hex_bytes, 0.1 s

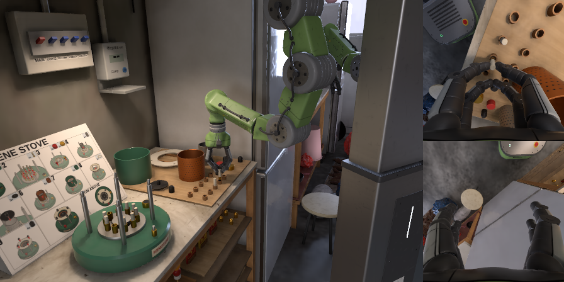R 499 271 1383, 0 100 0, -91 0 -41, 126, tips 18 -74 147, 18 74 147, -18 74 147, -18 -74 147. L 9 476 1063, 0 100 0, -100 0 0, 5, tips 18 9 146, 18 -12 146, -18 -6 146, -18 5 146. Base. Camera 542, -1 33 95, 100 4 0

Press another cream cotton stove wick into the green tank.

80080080080080080000080080080080080080080080080080080080082581E78B800800800FFF800800800800800800800800800800800800800800800
